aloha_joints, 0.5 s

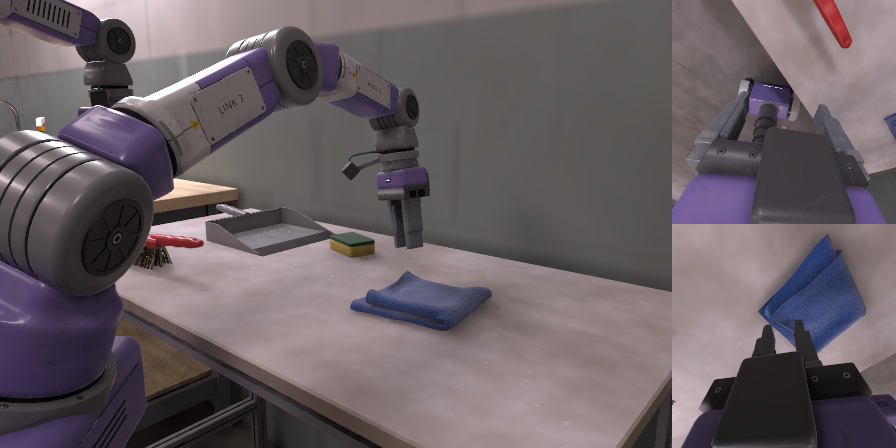R joints 19 53 -31 46 -1 76 33, 486 -536 90, -15 -11 -98, -92 -36 18, 30. L joints -34 46 -6 71 -14 74 34, 493 -49 199, 0 0 -100, 0 -100 0, 94. Torso joints 209. Camera -418 -394 323, 98 -2 -22, -2 -100 -1
[-0.593, 0.797, -0.108, 1.246, -0.236, 1.283, 0.598, 1.00, 0.331, 0.919, -0.550, 0.803, -0.026, 1.331, 0.569, 0.32, 0.209]

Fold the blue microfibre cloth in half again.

[-0.594, 0.797, -0.108, 1.246, -0.236, 1.284, 0.599, 1.00, 0.414, 0.896, -0.498, 0.890, 0.117, 1.190, 0.683, 0.29, 0.209]
